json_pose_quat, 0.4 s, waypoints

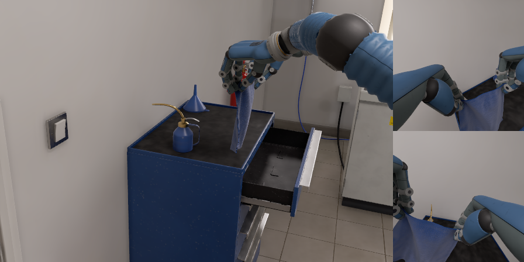R 723 -568 406, 38 25 -89, 92 -25 32, 0, tips 26 64 199, 36 86 201, 7 81 200, -22 81 194. L 736 -368 446, 27 -30 -92, -94 15 -32, 0, tips 26 -63 198, 37 -85 201, 7 -80 198, -22 -81 194. Camera 411 1042 840, 30 -88 -37, -94 -33 4
{"right": {"position": [0.723, -0.568, 0.406], "rotation": [0.023, 0.755, 0.614, 0.230], "gripper": 0.000, "thumb": [0.026, 0.064, 0.199], "index": [0.036, 0.086, 0.201], "middle": [0.007, 0.081, 0.200], "ring": [-0.022, 0.081, 0.194]}, "left": {"position": [0.736, -0.368, 0.446], "rotation": [0.008, -0.620, 0.758, -0.204], "gripper": 0.000, "thumb": [0.026, -0.063, 0.198], "index": [0.037, -0.085, 0.201], "middle": [0.007, -0.080, 0.198], "ring": [-0.022, -0.081, 0.194]}}

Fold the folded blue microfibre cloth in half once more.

{"right": {"position": [0.733, -0.575, 0.433], "rotation": [0.046, 0.732, 0.654, 0.184], "thumb": [0.031, 0.101, 0.184], "index": [0.035, 0.063, 0.192], "middle": [0.008, 0.070, 0.195]}, "left": {"position": [0.735, -0.367, 0.436], "rotation": [0.008, -0.622, 0.757, -0.203], "thumb": [0.030, -0.096, 0.184], "index": [0.035, -0.060, 0.191], "middle": [0.008, -0.073, 0.195]}}
